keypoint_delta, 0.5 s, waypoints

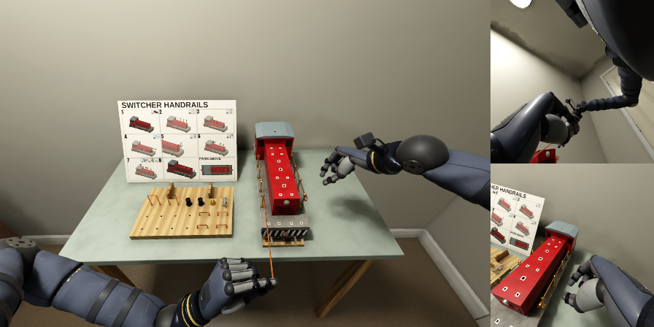R 220 398 405, -42 90 4, -2 -5 100, 4, tips 15 32 125, 16 60 125, 6 43 74, -10 40 66, -21 39 59. L 46 417 145, 97 5 22, -1 98 -18, 0, tips 15 -42 124, 17 -51 125, 6 -45 62, -10 -43 56, -22 -42 51. Base. Camera 1375, 0 65 76, 100 0 0

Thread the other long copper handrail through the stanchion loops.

R501500500498500496498500505t500500499i500500500m500500499r500500500l500500500 L498502501500500500500500501t501490496i502508496m500500501r501501500l501500501 B500500500
